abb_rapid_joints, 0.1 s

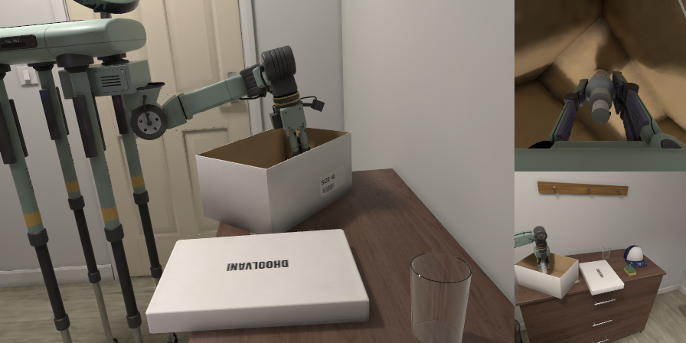R joints -17 102 77 100 -95 -101 86, 673 -271 937, 16 3 -99, 18 -98 0, 38. Torso joints 606. Camera 618 -1272 1255, -5 95 -32, 100 3 -9
MoveAbsJ [-17.2,102.2,77.3,99.8,-95.1,-101.0,86.3], vmax, fine, tool0;
g_MoveTo 38.4;
Set_torso [605.5];

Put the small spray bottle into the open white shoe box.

MoveAbsJ [-17.5,101.1,78.7,100.8,-94.0,-99.7,85.9], vmax, fine, tool0;
g_MoveTo 65.6;
